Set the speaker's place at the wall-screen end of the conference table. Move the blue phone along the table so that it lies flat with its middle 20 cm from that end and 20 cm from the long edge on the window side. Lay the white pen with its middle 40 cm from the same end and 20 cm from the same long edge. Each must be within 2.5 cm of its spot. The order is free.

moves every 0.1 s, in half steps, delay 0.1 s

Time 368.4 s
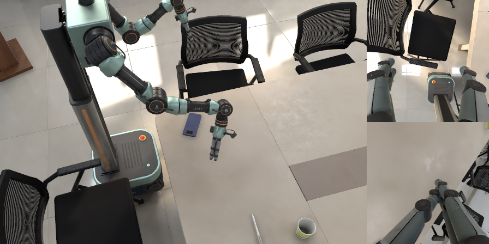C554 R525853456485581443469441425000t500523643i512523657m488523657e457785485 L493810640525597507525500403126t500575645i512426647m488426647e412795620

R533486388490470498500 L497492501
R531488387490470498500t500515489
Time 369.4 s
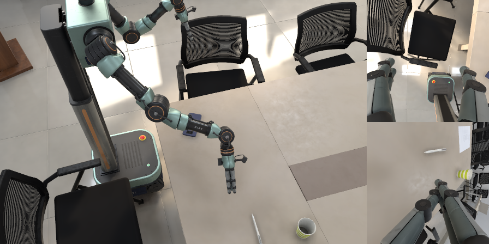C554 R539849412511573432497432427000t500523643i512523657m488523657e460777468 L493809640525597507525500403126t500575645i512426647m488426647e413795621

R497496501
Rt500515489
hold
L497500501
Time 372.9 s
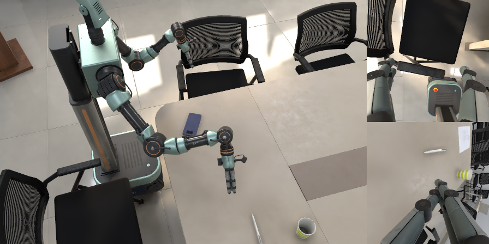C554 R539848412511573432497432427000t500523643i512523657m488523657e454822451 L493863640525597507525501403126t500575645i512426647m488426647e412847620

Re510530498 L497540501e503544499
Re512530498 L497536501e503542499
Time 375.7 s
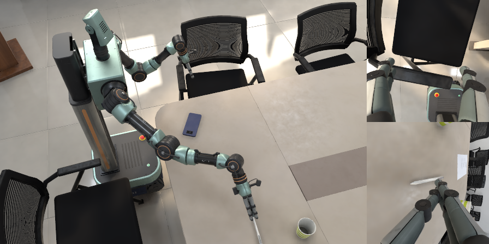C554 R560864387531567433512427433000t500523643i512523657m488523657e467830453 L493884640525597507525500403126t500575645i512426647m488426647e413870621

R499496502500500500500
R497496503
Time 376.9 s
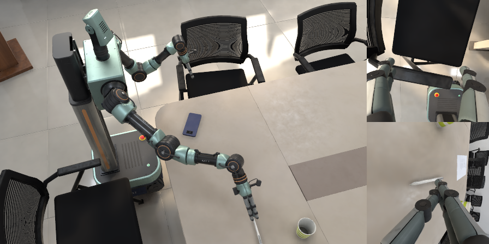C554 R560864387531567433512427433000t500523643i512523657m488523657e467830453 L493884640525597507525500403126t500575645i512426647m488426647e413870621

R497502501
R497512501500498500500
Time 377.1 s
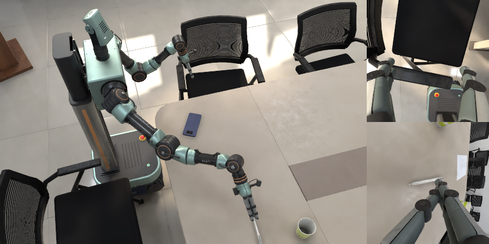C554 R560864387531567433512427433000t500523643i512523657m488523657e467830453 L493884640525597507525500403126t500575645i512426647m488426647e413870621

R496526498500496500500
R496542494500494500500
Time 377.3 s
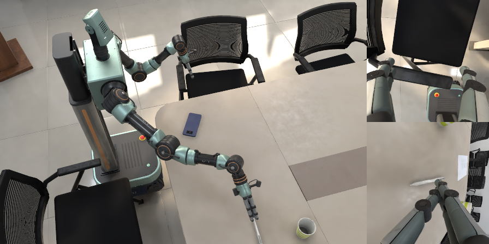C554 R560867387532567433513427433000t500523643i512523657m488523657e467830453 L493884640525597507525500403126t500575645i512426647m488426647e413870621

R496546494
R498536499
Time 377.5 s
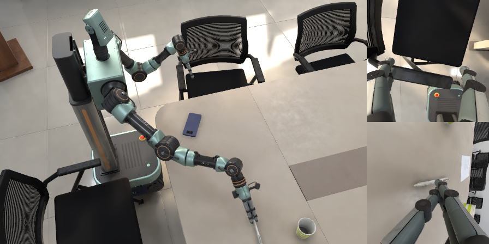C554 R560872386533567434514427433000t500523643i512523657m488523657e467831453 L493884640525597507525500403126t500575645i512426647m488426647e413870621

R499522502
R497510501
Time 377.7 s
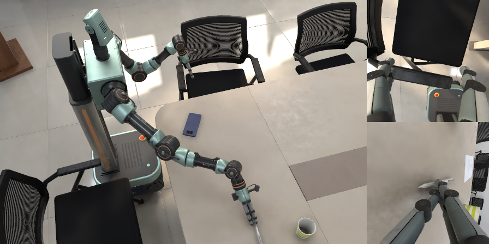C554 R561874386533567433514427434000t500523643i512523657m488523657e467831454 L493884640525597507525500403126t500575645i512426647m488426647e413870621

R496510500
R496508500
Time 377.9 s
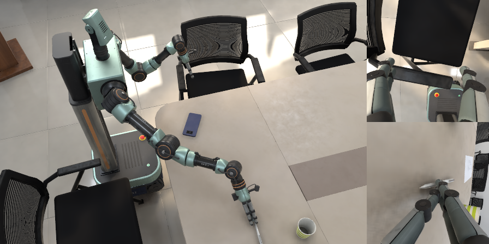C554 R561875386534566433514426434000t500523643i512524658m488523657e467831454 L493884640525597507525500403126t500575645i512426647m488426647e413870621

Ri500484498
Ri500482497
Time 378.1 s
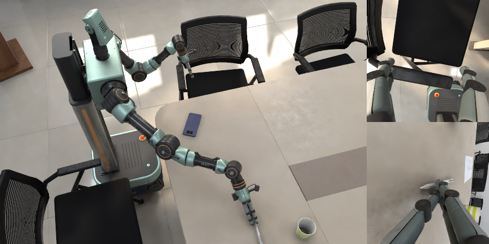C554 R561875386534566433514426434000t500523643i512525658m488523657e467832455 L493884640525597507525500403126t500575645i512426647m488426647e413870621

Ri500481497
Ri500480497
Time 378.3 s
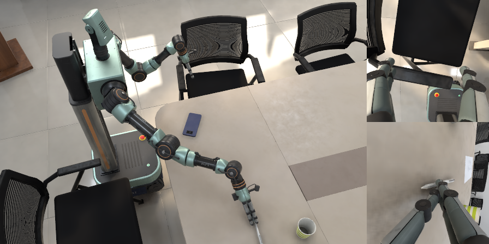C554 R561875386534566433514426434000t500523643i512524658m488523657e467832455 L493884640525597507525500403126t500575645i512426647m488426647e413870621

R491506500i500478496
R488506508503500503500i500476496
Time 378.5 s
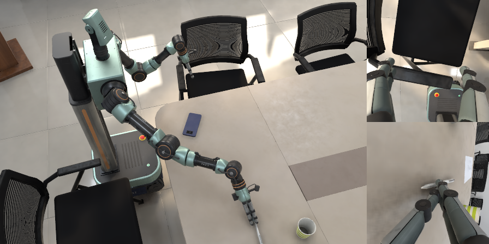C554 R561875386534566433514426434000t500523643i512524658m488523657e467832455 L493884640525597507525500403126t500575645i512426647m488426647e413870621

R481506518
R475504533506500507500i500474495
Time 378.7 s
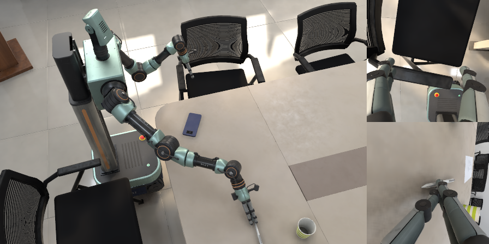C554 R559875388534567434515427433000t500522643i512523658m488523657e465834453 L493884640525597507525500403126t500575645i512426647m488426647e413870621

R469498547508500508500i500484498
R461498564509500508500t500517488i500489498
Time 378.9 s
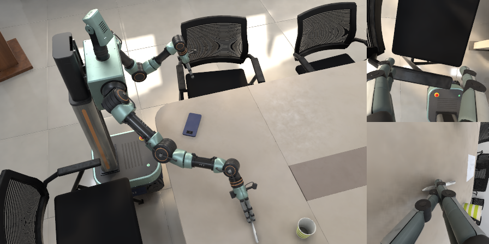C554 R557875392532569435516429432000t500522643i512522658m488523657e462837452 L493884640525597507525500403126t500575645i512426647m488426647e413870621

R455498574509500510500t500516489i500491499
R452496581509500510500i500491499
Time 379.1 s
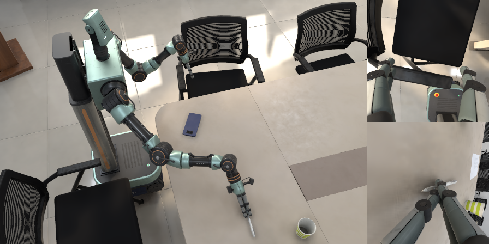C554 R553875400530572437519431430000t500524642i512524658m488523658e457840450 L493884640525597507525500403126t500575645i512426647m488426647e413870621

R451494583510500511500t500514490i500489499
R452492581510502511500i500490499
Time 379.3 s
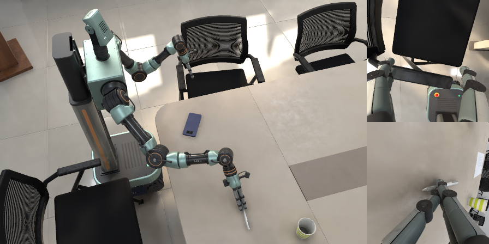C554 R548875408528575439521434428000t500524642i512526658m488523658e453843448 L493884640525597507525501403126t500575645i512426647m488426647e413870621

R452492581510502513500
R452492580510502513500i500490499
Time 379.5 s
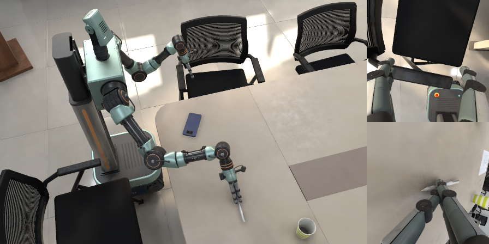C554 R543874417525578442523437426000t500523642i512525658m488523658e451845448 L493884640525597507525500403126t500575645i512426647m488426647e413870621

R459492569509500510500i500489499
R464492558508500508500t500516489
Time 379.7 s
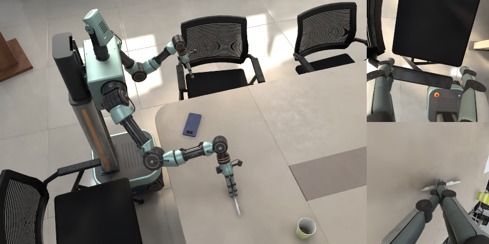C554 R539874424522580444525440424000t500523642i512525658m488523657e450846448 L493884640525597507525500403126t500575645i512426647m488426647e413870621

R474494541506500507500t500514490
R482496527505502504500i500490499
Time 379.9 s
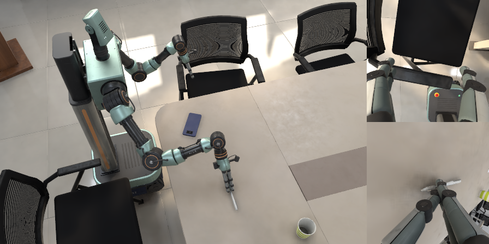C554 R536874429520581446527442423000t500523642i512525658m488523657e449847449 L493884640525597507525500403126t500575645i512426647m488426647e413870621

R491498516i500490499
R494500508
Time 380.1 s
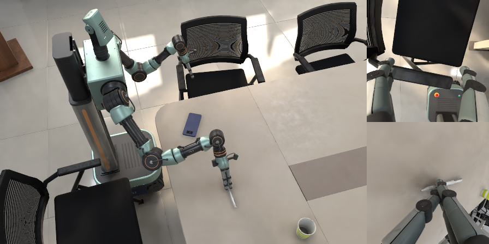C554 R536874430519582446526443422000t500523642i512525658m488523657e449847449 L493884640525597507525500403126t500575645i512426647m488426647e413870621

R497498503
Rt500516489
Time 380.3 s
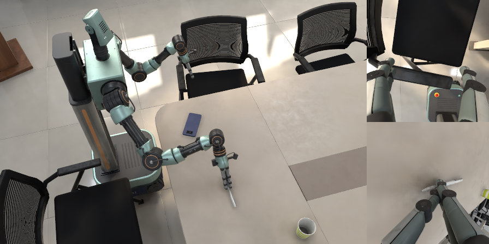C554 R535874431519582446526443422000t500523642i512525658m488523657e449848449 L493884640525597507525500403126t500575645i512426647m488426647e413870621

Rt500514490
hold
R497498501t500516489
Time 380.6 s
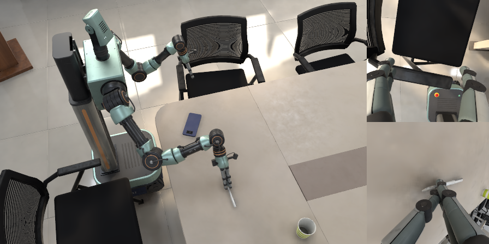C554 R535874431519582447526443422000t500523642i512525658m488523657e449848449 L493884640525597507525500403126t500575645i512426647m488426647e413870621

Rt500514490 L497494501
R497500501e499494506 L497486501e500488500
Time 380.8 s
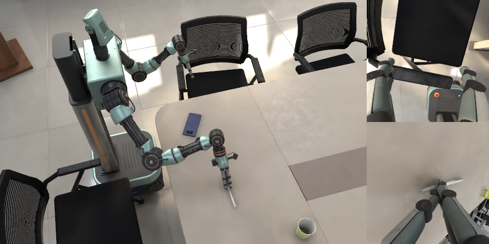C554 R535874431519582446526443422000t500523642i512525658m488523657e449848449 L493884640525597507525500403126t500575645i512426647m488426647e413870621

Rt500516489e497486507 L499476502e500478500
Rt500514490e496482509 L499470502e500470500
